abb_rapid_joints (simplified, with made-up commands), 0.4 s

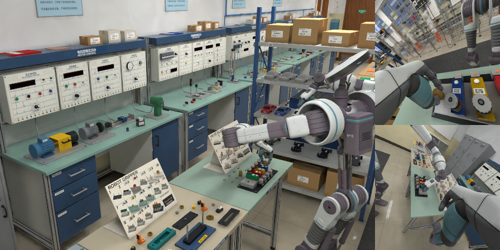R joints 108 74 -97 97 125 -72 -62, 597 -400 385, 0 0 -100, 17 99 0, 22, tips 24 29 133, 25 88 135, 9 54 92. L joints 76 32 -91 90 108 -65 -79, 558 4 70, 0 0 -100, 59 81 0, 0, tips 11 -43 153, 35 -71 155, 9 -55 88. Torso joints 559. Base. Camera -1104 1653 1169, 81 -49 -34, -52 -86 0
T_ROB_R: MoveAbsJ [107.7,73.8,-96.6,97.2,124.8,-71.9,-61.8], v10, fine, tool0;
T_ROB_R: g_MoveTo 21.6;
T_ROB_R: Set_thumb [24.5,29.1,132.9];
T_ROB_R: Set_index [25.1,87.6,134.6];
T_ROB_R: Set_middle [8.7,54.5,92.5];
T_ROB_L: MoveAbsJ [76.1,32.5,-91.4,89.9,107.8,-64.7,-78.8], v10, fine, tool0;
T_ROB_L: g_MoveTo 0.3;
T_ROB_L: Set_thumb [11.2,-42.5,153.4];
T_ROB_L: Set_index [35.0,-71.4,155.5];
T_ROB_L: Set_middle [9.0,-55.1,87.9];
Set_torso [559.2];
Set_base [0.0,0.0,0.0];

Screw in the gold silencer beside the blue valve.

T_ROB_R: MoveAbsJ [107.8,73.8,-96.5,97.2,124.8,-71.9,-61.8], v10, fine, tool0;
T_ROB_R: g_MoveTo 21.9;
T_ROB_R: Set_thumb [24.5,29.0,132.8];
T_ROB_R: Set_index [25.0,87.6,134.5];
T_ROB_R: Set_middle [8.7,53.8,92.2];
T_ROB_L: MoveAbsJ [76.0,32.4,-91.4,89.8,107.8,-64.7,-78.9], v10, fine, tool0;
T_ROB_L: g_MoveTo 0.0;
T_ROB_L: Set_thumb [2.9,-43.7,153.4];
T_ROB_L: Set_index [41.3,-71.3,155.4];
T_ROB_L: Set_middle [9.0,-55.1,87.3];
Set_base [0.1,-0.1,0.0];
